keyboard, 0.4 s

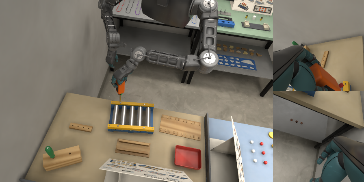R -92 1127 1165, 21 90 37, -45 43 -78, 23, tips 15 20 124, 15 73 126, 6 43 74, -10 40 66. L -41 957 829, -2 100 -4, 87 4 50, 36, tips 16 -19 125, 24 -70 125, 7 -70 126, -10 -43 56. Base. Camera 1211, 5 78 63, 100 -6 0

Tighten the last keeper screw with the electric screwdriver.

L> x15
